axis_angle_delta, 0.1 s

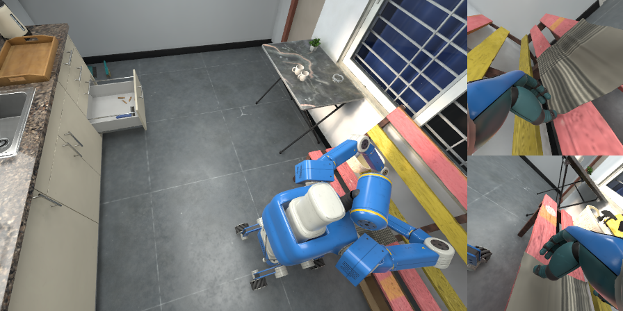R 402 82 360, 0 0 -100, 28 96 0, 26, tips 15 26 124, 21 67 125, 4 68 125. L 615 80 360, 0 0 -100, -15 99 0, 26, tips 15 -26 125, 21 -67 125, 4 -68 125. Base. Camera -544 -148 1683, 20 50 -84, 96 -28 6

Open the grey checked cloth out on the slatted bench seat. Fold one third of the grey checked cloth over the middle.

right position: 0.1 0.0 -0.3; rotation: -0.05 0.12 0.99 0.5; thumb: 0.0 0.0 0.0; index: 0.0 0.0 0.0; middle: 0.0 0.0 0.0
left position: 0.0 0.0 -0.4; rotation: 0.52 -0.84 0.16 0.1; gripper: 2.7; thumb: 0.0 0.0 0.0
